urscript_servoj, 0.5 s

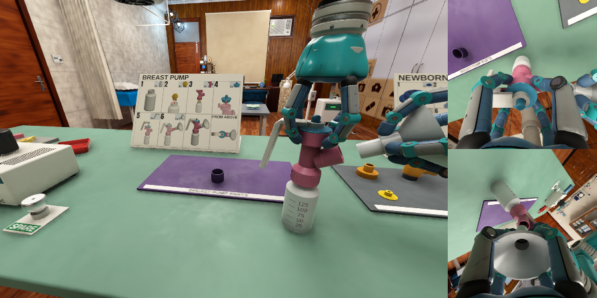R joints 49 32 -37 98 96 -65 -41, 447 -1 174, -7 87 -50, -4 50 87, 23, tips 0 -19 121, 18 0 121, 0 17 121, -17 0 121. L joints 93 40 -79 99 -82 85 36, 438 88 171, 0 0 -100, 76 -65 0, 42, tips 0 27 123, 29 0 123, 0 -29 123, -26 0 122. Torso joints 451. Base. Head 36 23. Camera 152 54 254, 75 53 -39, 58 -81 0
servoj([0.8568, 0.5568, -0.6384, 1.7154, 1.6707, -1.1275, -0.7216]) # right
rq_move(209) # right
set_thumb([0.000, -0.019, 0.121]) # right
set_index([0.018, 0.000, 0.121]) # right
set_middle([0.000, 0.017, 0.121]) # right
set_ring([-0.017, 0.000, 0.121]) # right
servoj([1.6281, 0.7025, -1.3731, 1.7211, -1.4330, 1.4825, 0.6286]) # left
rq_move(171) # left
set_thumb([0.000, 0.027, 0.123]) # left
set_index([0.029, 0.000, 0.123]) # left
set_middle([0.000, -0.029, 0.123]) # left
set_ring([-0.026, 0.000, 0.122]) # left
set_torso([0.451])
set_base([0.000, 0.000, 0.0000])
set_head([0.6201, 0.4013])

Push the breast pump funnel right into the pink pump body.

servoj([0.8630, 0.5313, -0.6583, 1.7140, 1.6433, -1.1100, -0.7020]) # right
rq_move(239) # right
set_thumb([0.000, -0.011, 0.117]) # right
set_index([-0.001, 0.003, 0.111]) # right
set_middle([0.000, -0.002, 0.112]) # right
set_ring([0.002, 0.003, 0.111]) # right
servoj([1.6285, 0.7023, -1.3734, 1.7201, -1.4325, 1.4826, 0.6292]) # left
rq_move(201) # left
set_thumb([0.000, 0.010, 0.116]) # left
set_index([0.004, -0.001, 0.112]) # left
set_middle([0.002, -0.004, 0.112]) # left
set_ring([-0.005, -0.001, 0.113]) # left
set_base([0.000, 0.000, 0.0003])
set_head([0.6180, 0.4011])
